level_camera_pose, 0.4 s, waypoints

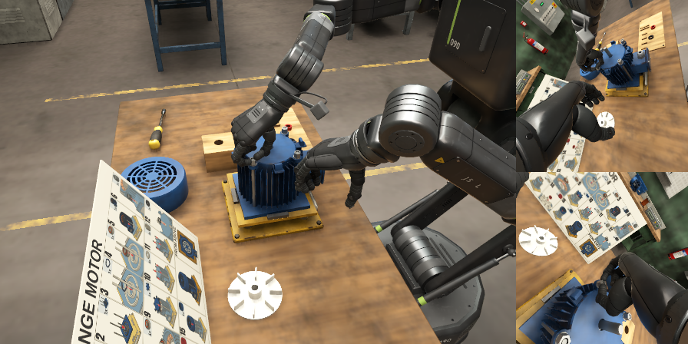R -20 517 657, -6 99 11, -87 0 -49, 0, tips 16 37 105, 18 59 109, 7 45 63, -10 43 56, -22 42 51. L 123 460 502, 0 100 0, 73 0 -69, 59, tips 15 -10 125, 21 -84 126, 4 -84 125, -13 -85 122, -28 -87 109. Base. Camera 702, -1 64 77, 100 1 0
R495629414494599511413500451000t500500500i500500500m500500500r500500500l500500500 L531615375500600500573500431059t500500500i500500500m500500500r500500500l500500500 B500500500

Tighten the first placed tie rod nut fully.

R495628415494599511412500452005t500495501i501505499m500499501l500499501 L531615376500600500573500431060
